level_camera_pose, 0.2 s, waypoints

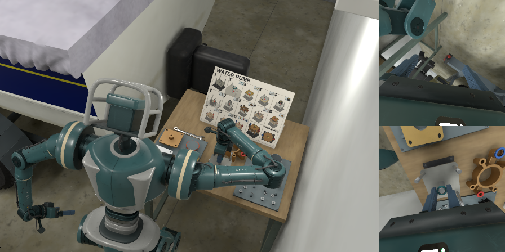R 223 1375 1117, 0 100 0, 37 0 93, 24. L -522 1726 1025, 61 64 46, -79 46 41, 110. Base. Camera 2283, 4 72 69, 100 -6 0
R556844529500600500537500593024 L370932506561564546421546541110 B500500500

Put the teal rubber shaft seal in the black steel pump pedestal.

R556846529500600500537500593022
